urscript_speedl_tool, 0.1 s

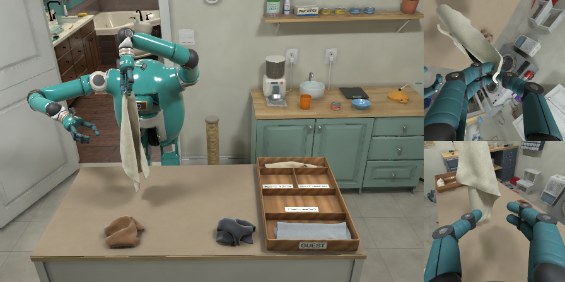R -551 784 1489, 80 33 -50, -52 -1 -85, 41, tips 0 -29 146, 12 28 147, -12 28 147. L -352 570 1442, 3 82 -57, 48 -51 -71, 0, tips 0 9 144, 12 -8 144, -12 -8 145. Base. Camera 1878, -2 48 87, 100 3 0

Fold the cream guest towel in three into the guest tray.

speedl(in_tool([0.015, -0.033, 0.014, -0.22, 0.04, 0.10]), a=5) # right
rq_move(173) # right
set_thumb([0.000, 0.000, 0.000]) # right
set_index([0.000, 0.000, 0.000]) # right
set_middle([0.000, 0.000, 0.000]) # right
speedl(in_tool([-0.004, -0.005, -0.002, 0.01, 0.02, -0.56]), a=5) # left
rq_move(255) # left
set_thumb([0.000, 0.000, 0.000]) # left
set_index([0.000, 0.000, 0.000]) # left
set_middle([0.000, 0.000, 0.000]) # left
set_base([0.000, 0.000, 0.00])
